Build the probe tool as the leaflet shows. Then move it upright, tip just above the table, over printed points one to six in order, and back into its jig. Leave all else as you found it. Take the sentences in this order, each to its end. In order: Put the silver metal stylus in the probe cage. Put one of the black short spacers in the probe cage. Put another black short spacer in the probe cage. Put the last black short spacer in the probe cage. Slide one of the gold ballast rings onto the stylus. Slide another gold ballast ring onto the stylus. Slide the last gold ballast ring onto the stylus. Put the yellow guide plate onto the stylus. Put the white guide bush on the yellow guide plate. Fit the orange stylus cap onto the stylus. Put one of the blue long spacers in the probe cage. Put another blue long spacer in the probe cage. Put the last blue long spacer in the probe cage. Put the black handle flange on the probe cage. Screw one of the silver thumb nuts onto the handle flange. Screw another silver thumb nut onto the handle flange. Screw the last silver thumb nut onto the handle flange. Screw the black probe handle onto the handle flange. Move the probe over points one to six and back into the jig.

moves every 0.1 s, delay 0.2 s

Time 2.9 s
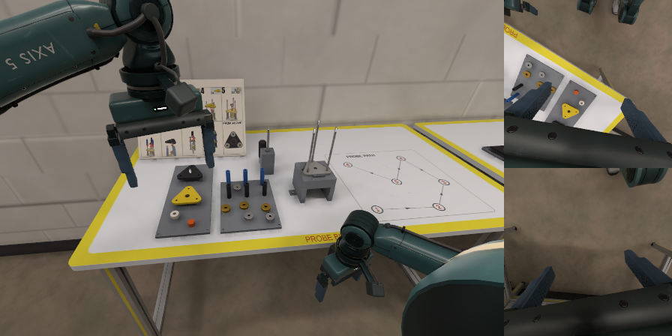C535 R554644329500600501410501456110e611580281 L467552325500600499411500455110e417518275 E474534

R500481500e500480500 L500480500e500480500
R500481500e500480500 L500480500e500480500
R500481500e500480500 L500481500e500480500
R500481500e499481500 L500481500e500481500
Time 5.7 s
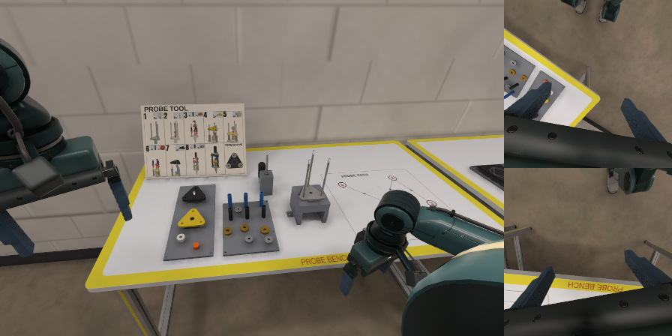C535 R564626324500600501410500455110e619569272 L439562304500600500415500447110e386521250 E474534

R508478495 L472513474499497500500
R507477496 L473514474499497500500
R506476496 L474515474500497500500
R506476497e503492500 L475515473500497501500
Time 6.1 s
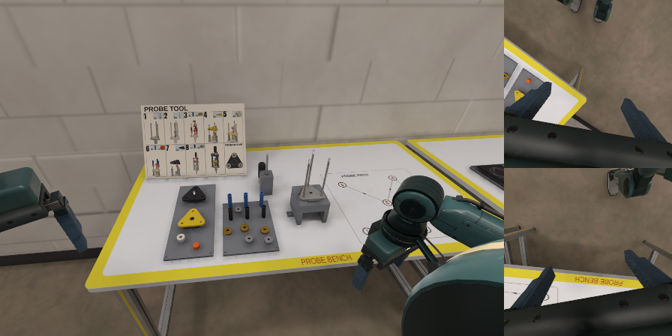C535 R568616321500600501410500455110e620570268 L426567293501600500417501444110e376526236 E474534

R506476498e505486502 L475516471499497501500
R505476499 L477517471500497500500
R504476499 L479519471500497500500
R504475499e503492505 L480520471
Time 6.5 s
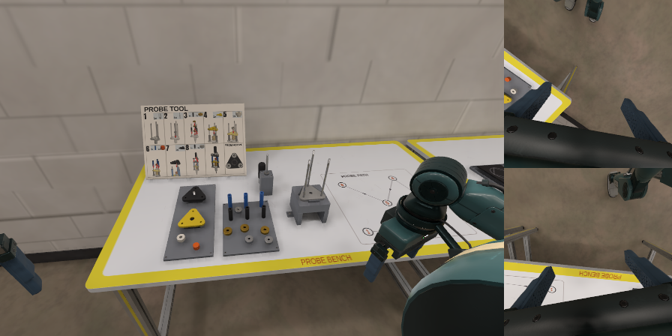C535 R571605320500600501410501455110e621567267 L413575279500600500420500440110e371531219 E474534

R504476499e504486505 L481520471499498500500
R503476499 L481520471500497500500
R503475499 L481520470500497500500
R503475499 L483521470500497500500
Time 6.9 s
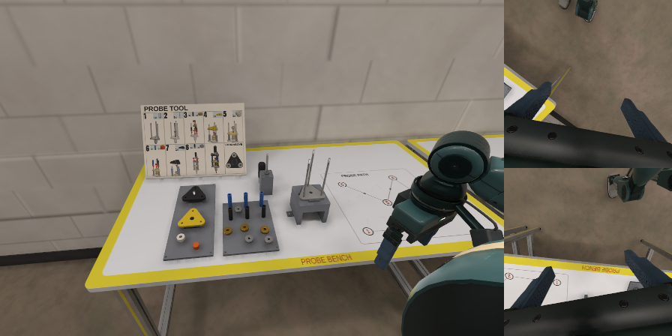C535 R573594319500600501410501455110e622564269 L405583267500600500422500437110e369536201 E474534

R502476499e503486507 L484522471499497500500
R502477500e505478505 L485521472499497500500
R502479500e505479503 L486520473500497500500
R502483500e503483502 L489517477
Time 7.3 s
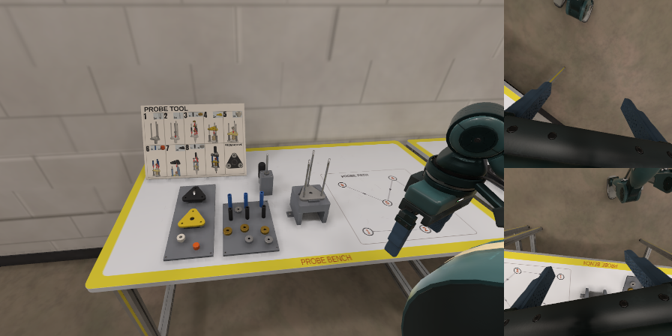C535 R574583319500600501410501456110e622560272 L397592254500600500425500434110e373539183 E474534

R501486499e503487501 L492513482500499500500
R500491500 L495509488500499500500
R500495500 L497505492
R500497500 L498502496
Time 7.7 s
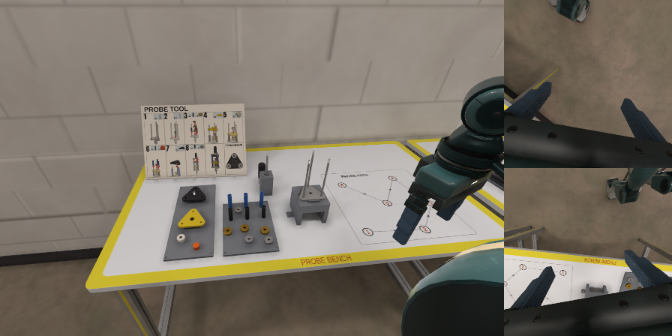C535 R575576319500600501410501455110e624553273 L393600244501600500427500432110e378539171 E474534

Re501496499
hold
hold
hold
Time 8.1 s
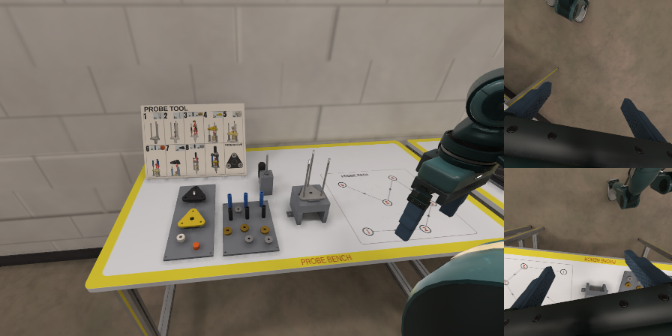C535 R575574319500600501410501456110e624551274 L392601242501600500428500431110e379539168 E474534

B507500500
B518500500
B531500500
B543500500
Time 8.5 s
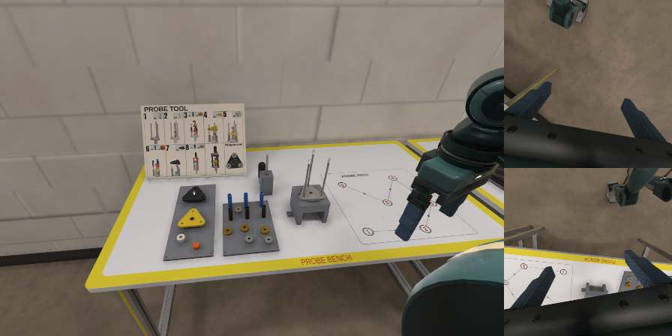C535 R575574319500600501410501455110e624551274 L392601242501600500428500431110e379539169 E474534

B553500500
B559500500
B563500500
B564500500
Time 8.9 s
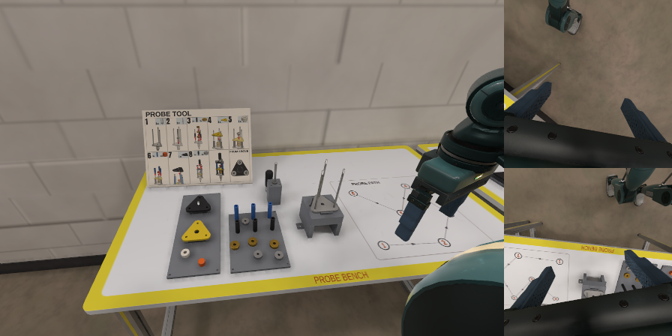C535 R575574319500600501410501455110e623551277 L392601242501600500428500431110e377539171 E474534

B562500500
B557500500
B549500500
B539500500
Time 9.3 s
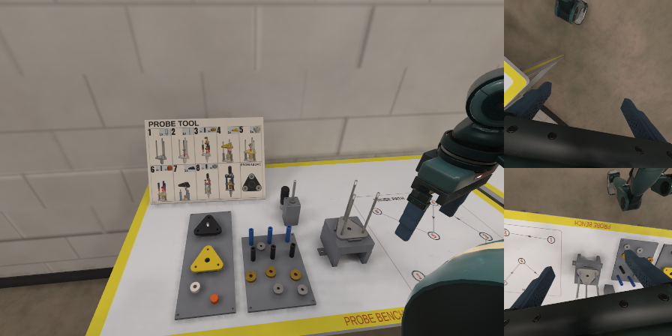C535 R575574319500600501410501455110e623551276 L392601241501600500428500431110e378539171 E474534

B528500500
B516500500
hold
hold
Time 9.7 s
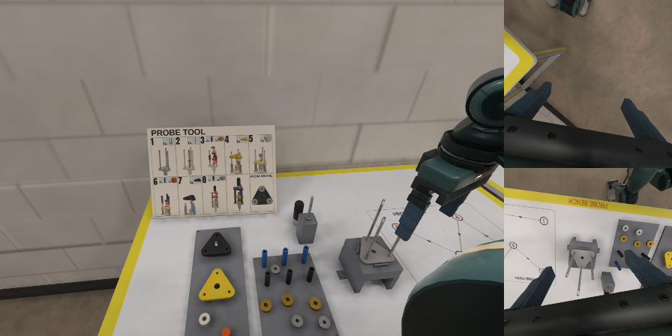C535 R575574319500600500410501455110e625551273 L392601241501600500428500431110e379539168 E474534

hold
hold
hold
hold
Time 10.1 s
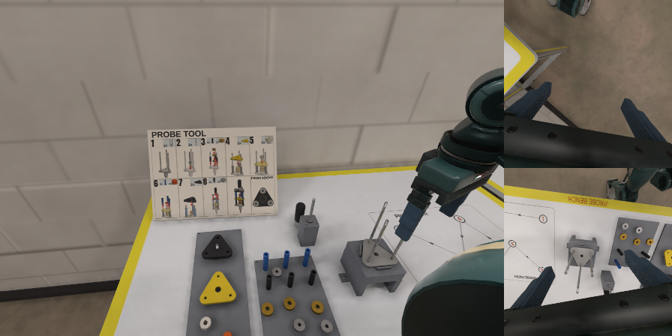C535 R575574319500600501410501455110e624551274 L392601242501600500428500431110e379539169 E474534

L500500500
hold
hold
hold
E494505
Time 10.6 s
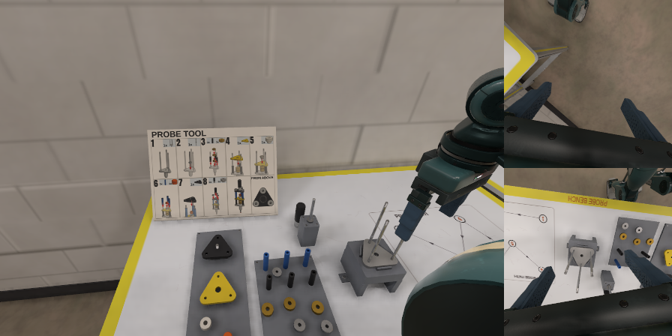C535 R575574319500600501410501455110e624551274 L392601242501600500428500431110e379539168 E474534

E473521
E446541
E428554
E433551
E456533
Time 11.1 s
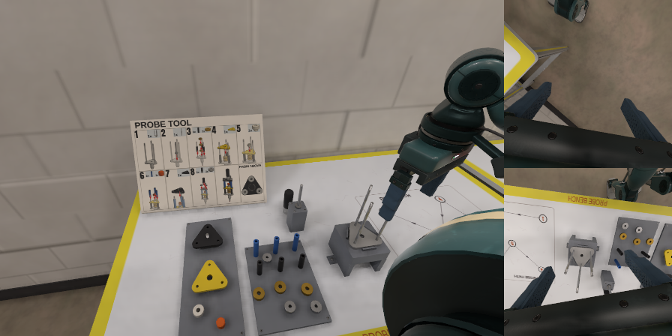C539 R566572326500600501415501447110e620549286 L391600232501600500434500425110e385538158 E469538

hold
hold
hold
hold
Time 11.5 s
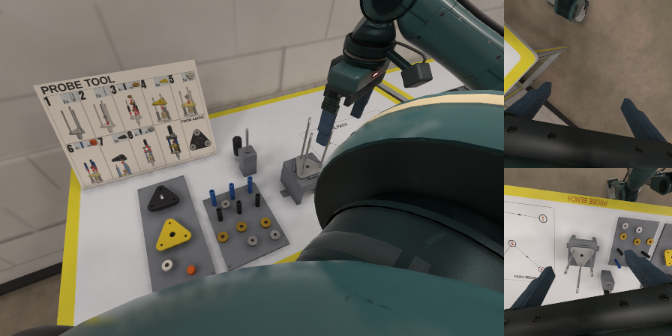C548 R542569340500600501429501430110e604546313 L393596210501600500453500412110e403534137 E456548

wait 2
R497500502500500500460
R494501504500501500460
R489501508500502500460e493498512
R484501512500503500460
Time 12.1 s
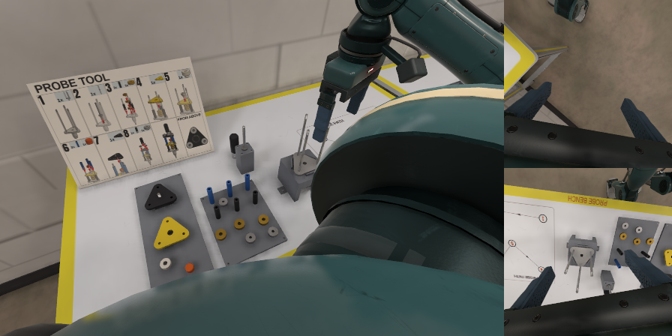C549 R540568342500600501430501429109e602545315 L393596209501600500454500411110e404534136 E455549

R478501517500504500460e486491522
R474502521500505500460
R470501524500505500460
R468502524500505500500
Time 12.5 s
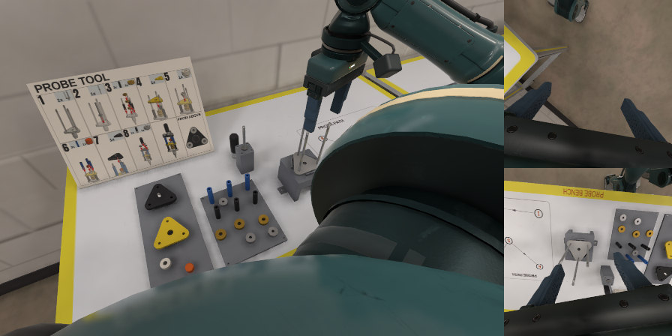C549 R533569346500600500427500432073e598543322 L393596209501600500454500411110e405534136 E455549

R467502524501505500500
R467502525501506501500
R468501524500506501500e474471519
R468501524500506501500 Le500500500
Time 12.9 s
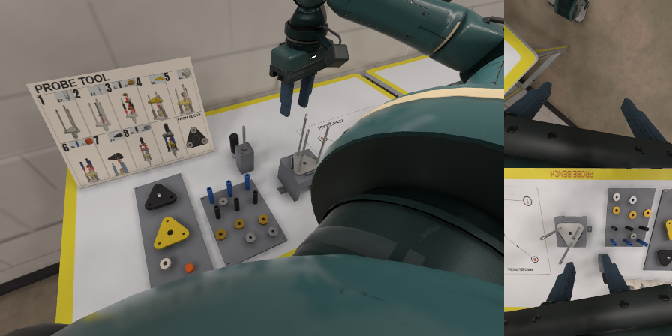C549 R520570357501600501422501438037e588532333 L393596209501600500454500411110e405534135 E455549

R468502525501505501500e469471515
R468507524500505500500
R471512522501506500500e468475511
R476523518500506500500e471484509
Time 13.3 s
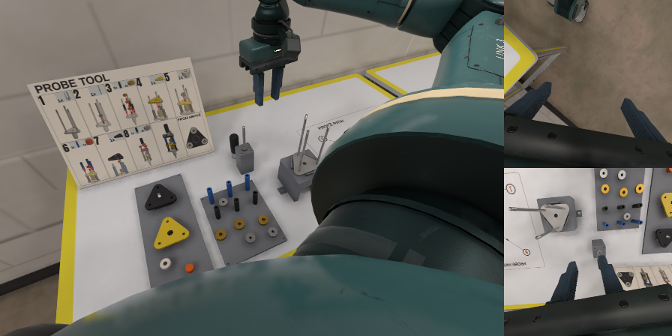C549 R506571367501600500417500445033e575521341 L393596209501600500454500411110e405534135 E455549

R483529514500505501500e478490507
R490532508500505501500e484495505
R496530503500504501500
R499525500500503501500e494501502
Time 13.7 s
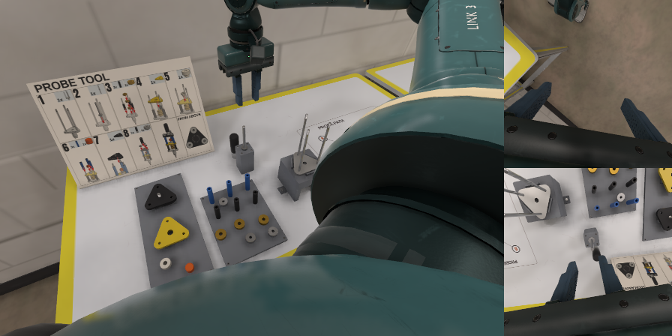C549 R496577374501600500413501451033e563512345 L393596209501600500454500411110e405534135 E455549

R499517499
R499510499501501500500
R500505499
hold
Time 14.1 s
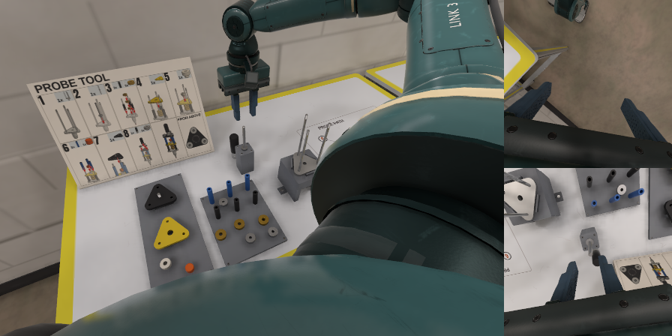C549 R494590376500600500410500456033e559512346 L393596209501600500454500411110e405534135 E455549

R501500500
hold
R500500500
hold
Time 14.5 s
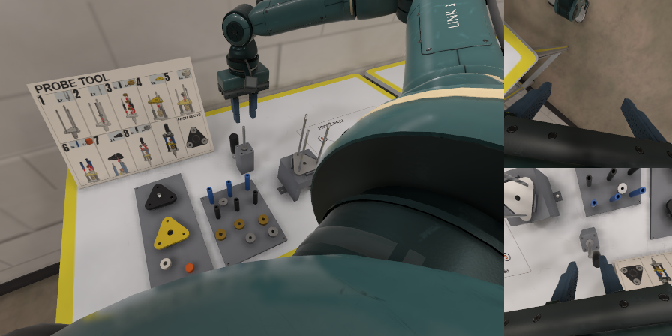C549 R494591375501600501410501457033e559513346 L393596209501600500454500411110e405534135 E455549

hold
R500502499
R499504499e497496500
R499506498
R498508498
R498512498
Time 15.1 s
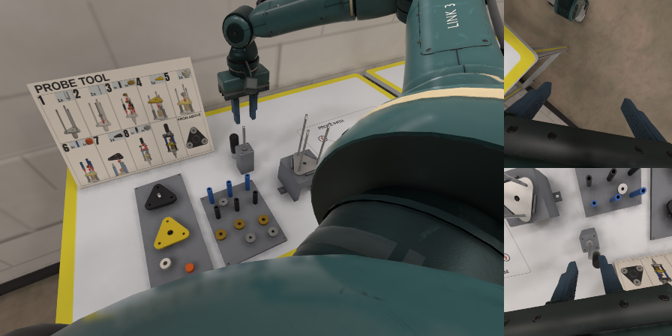C549 R494591375501600501410501456033e558512346 L393596209501600500454500411110e405534135 E455549

R498513499
R499513500
R499512500e495500501
R500511500
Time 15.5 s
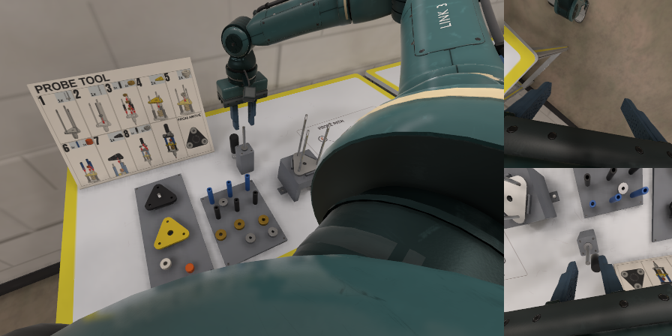C549 R493596374501600501410501456033e557513347 L393596209501600500454500411110e405534135 E455549

R500508500e495496500
R500505499
R499502500e496496500
hold
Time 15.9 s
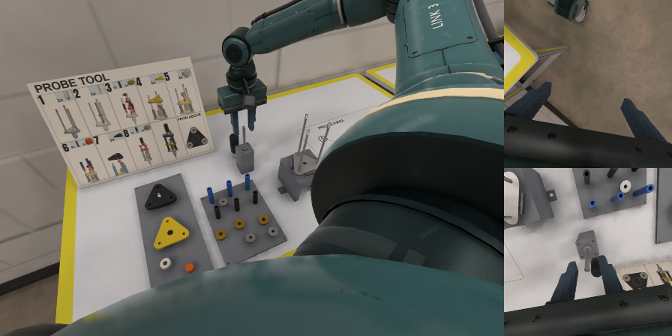C549 R493601374501600501410501456033e554512347 L393596209501600500454500411110e405534135 E455549

R500500500
hold
R500500500500501501467
hold
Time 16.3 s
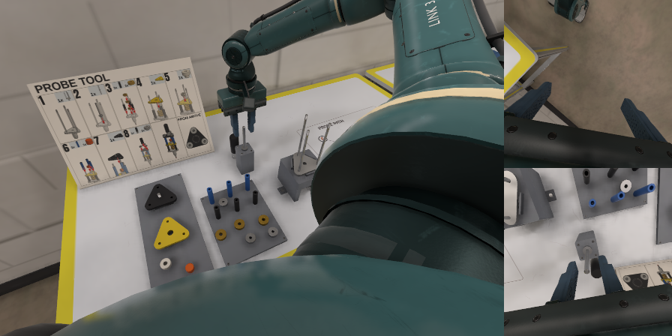C549 R493602374501600501410501456033e553511347 L393596209501600500454500411110e405534135 E455549

R500500500500500500500
hold
hold
hold
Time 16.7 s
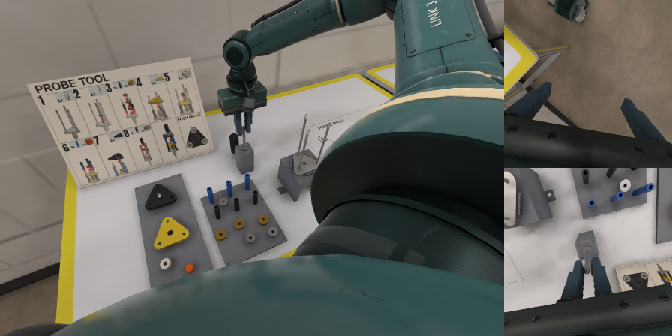C549 R493602374500600501410500457010e554512347 L393596209501600500454500411110e405534135 E455549

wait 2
R499497500
R499494500
R499489500
R500484499
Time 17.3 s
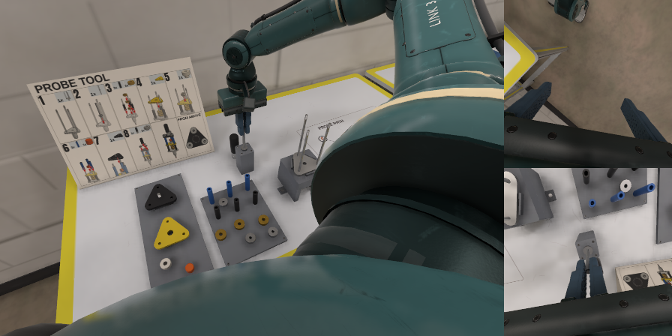C549 R493601374500600501410501457007e554511347 L393596209501600500454500411110e405534135 E455549

R500478499
R500475500
R499472500
R499470499
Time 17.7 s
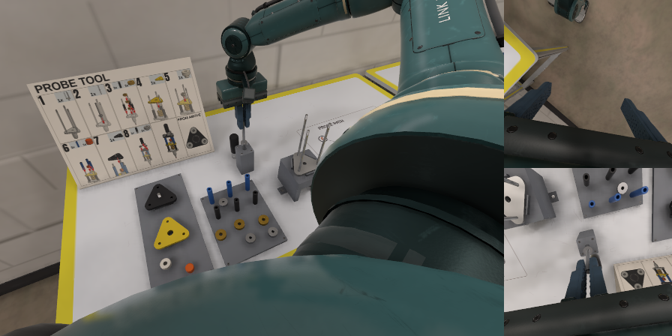C549 R493595374500600501410501457007e555509346 L393596209501600500454500411110e405534135 E455549

R500469499
R500470499
R504472498
R508474496
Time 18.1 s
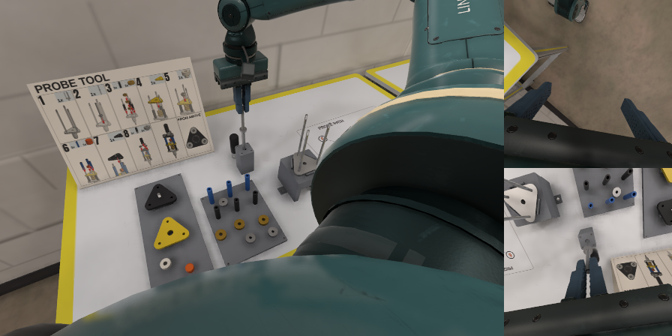C549 R493582374500600501410501457007e558505344 L393596209501600500454500411110e405534135 E455549

R516483492
R523492488
R527498487
R526499487
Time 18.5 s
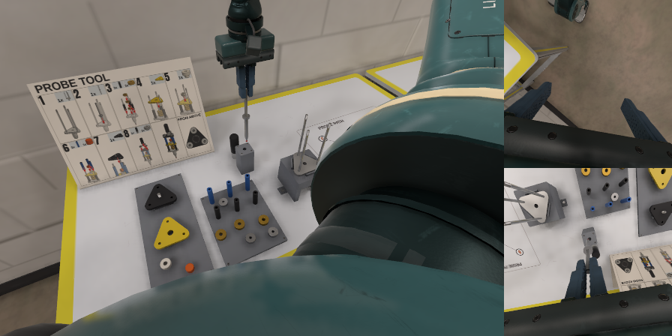C549 R497572372500600501410500457007e564504341 L393596209501600500454500411110e405534136 E455549

R527500486
R528499486
R529500487
R529501488
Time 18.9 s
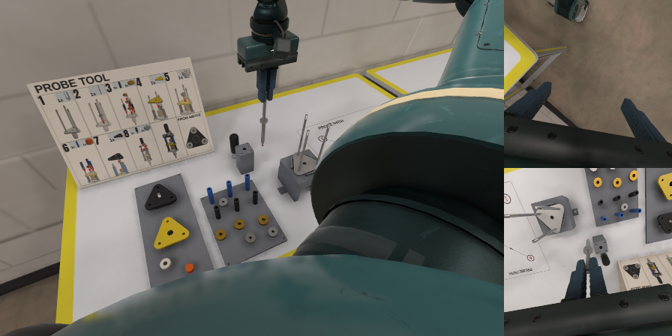C549 R507571367500600501410500457007e577511337 L393596209501600500454500411110e405534135 E455549

R529503489
R529504491
R528504494e506553489
R526504495499500499500e508529486
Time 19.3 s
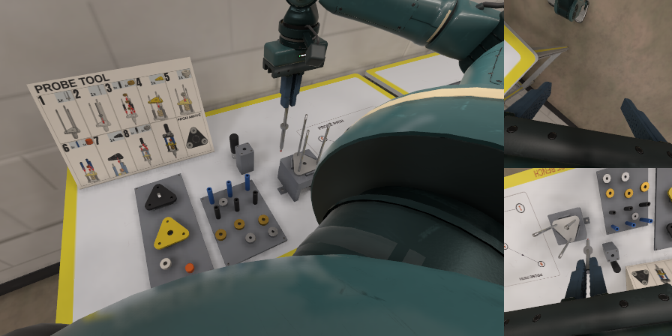C549 R521571361499600501410500457007e588533333 L393596209501600500454500411110e405534135 E455549

R523503496e510512486
R518502498e510504488
R512502499e508501492
R507501499
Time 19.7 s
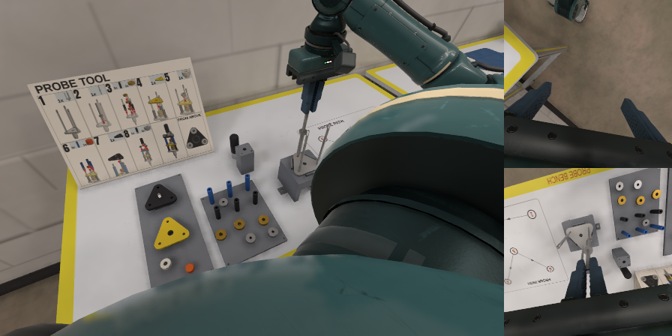C549 R530573359499600501410500457007e591550328 L393596209501600500454500411110e405534135 E455549

R504500499
hold
R500500500
hold
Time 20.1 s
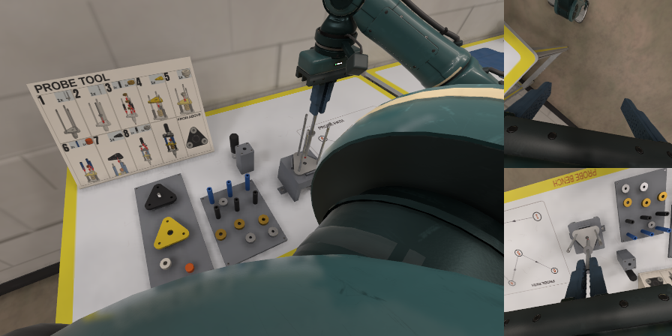C549 R535573359500600500410500457007e593551325 L393596209501600500454500411110e405534135 E455549

hold
R500501500e502496499
R500502500
R501503500
R501505500e503499497
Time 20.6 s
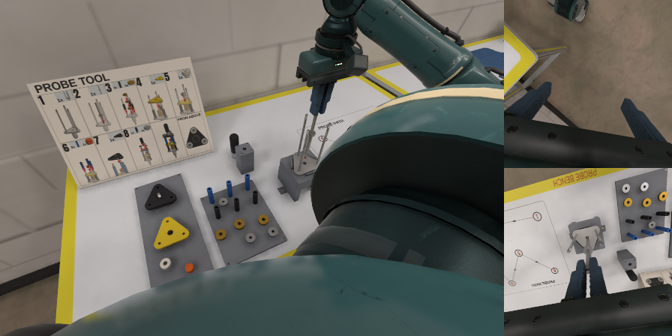C549 R535574359500600500410500457007e594550325 L393596209501600500454500411110e405534135 E455549

R501506500
R501505500
R500505500
R501506500e503499497
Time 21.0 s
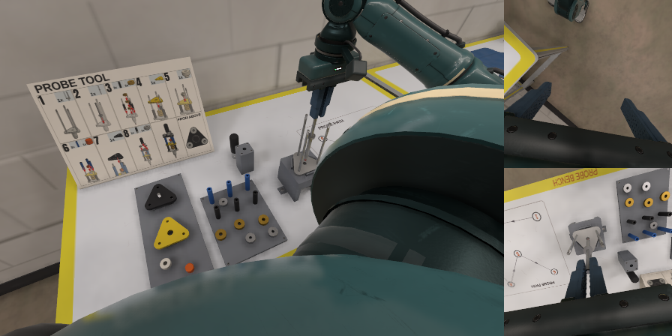C549 R536576359500600500410500457007e595550324 L393596209501600500454500411110e405534135 E455549

R501506500
R500505500
R500505500
R500506500
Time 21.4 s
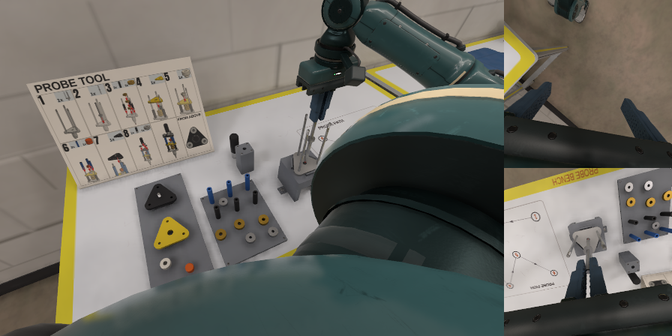C549 R536578359500600500410500457007e596550323 L393596209501600500454500411110e405534135 E455549

R500506500e502498497
R500505500
R500505500501500500500
R500506499
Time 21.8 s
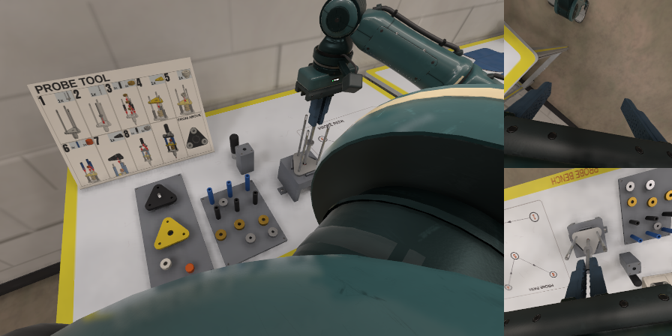C549 R536582359500600500410500457007e596551322 L393597209501600500454500411110e405534135 E455549

R500505499
R500505500
R500505500
R500505500
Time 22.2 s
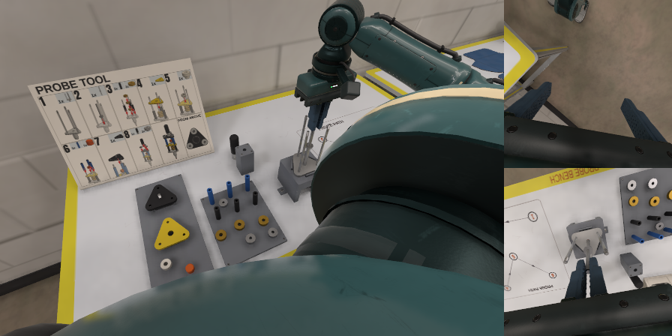C549 R536584359500600501410501457007e597551321 L393597209501600500454500411110e404534136 E455549

R500505500
R500505500
R500506500
R500506500
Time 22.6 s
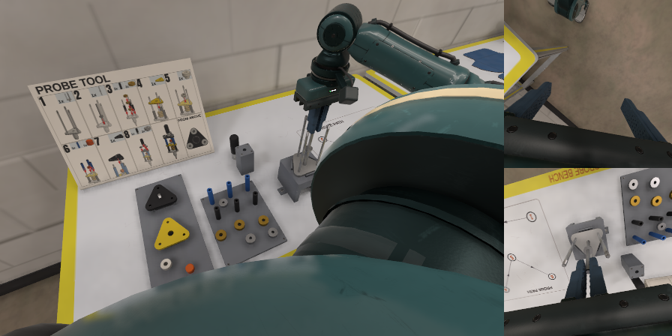C549 R536587359500600501410501457007e597552321 L393597209501600500454500411110e404534136 E455549

R500505500
R500505500
R500506500
R500506500
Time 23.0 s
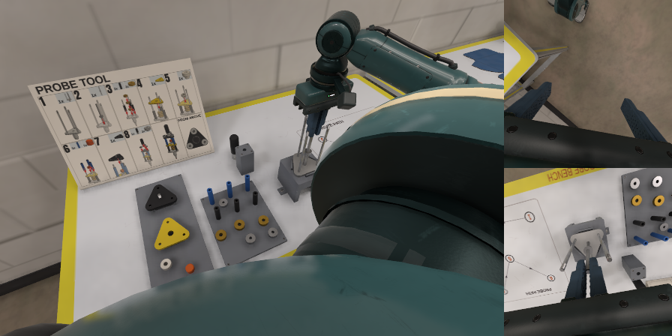C549 R536589359500600501410501457007e597553320 L393597209501600500454500411110e404534136 E455549

R500506500
R500505500
R500505500
R500506500
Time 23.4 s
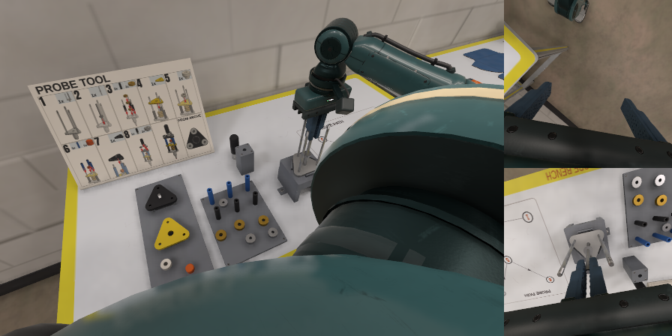C549 R536592359500600501410501457007e597553320 L393597209501600500454500411110e404534136 E455549

R500506500
R500505500
R500505500
R500505500e502497501
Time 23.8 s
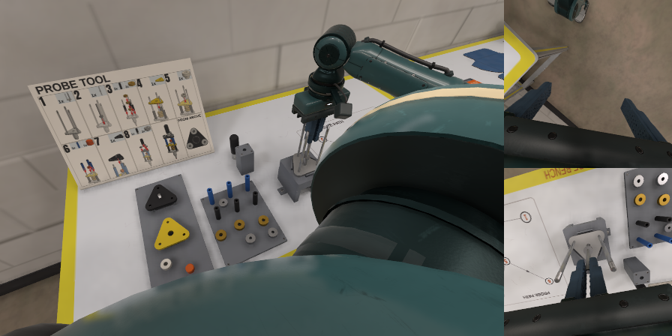C549 R536595359500600501410501457007e597554319 L393597209501600500454500411110e404534136 E455549

R500505500
R500505500
R500505501
R500506500
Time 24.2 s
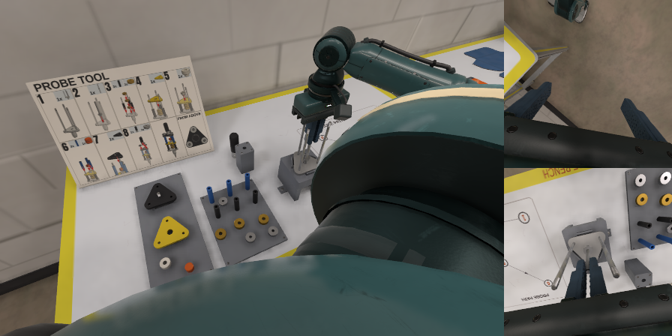C549 R536595359500600501410501457007e598551319 L393595209501600500454500411110e405534135 E455549

R500505500
R500503500
R500502500
R500502499
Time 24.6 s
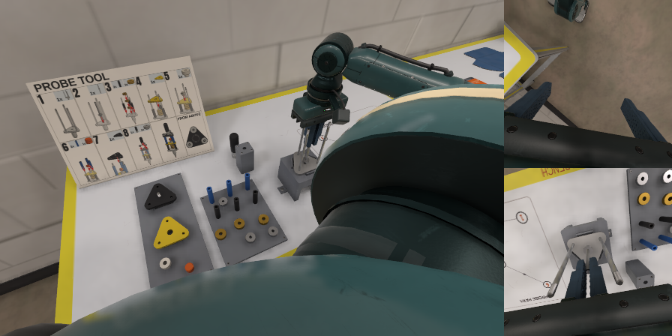C549 R536598359500600501410501457007e598552319 L393595209501600500454500411110e405534135 E455549

R499502500
R499501500
R500501500
hold
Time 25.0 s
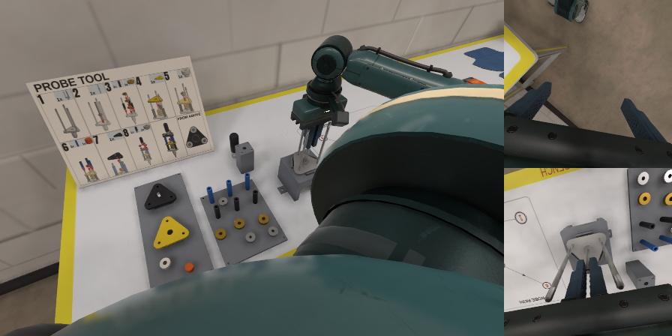C549 R536599359500600501410501457007e598552319 L393595209501600500454500411110e405534135 E455549

R500501500
R500501501
R500502501
R500502500
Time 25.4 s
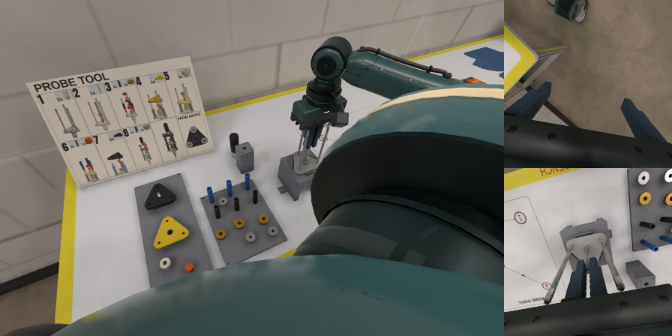C549 R536599359500600501410501457007e598552319 L393595209501600500454500411110e405534135 E455549

hold
R500500500
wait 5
R501500500500500500515
hold
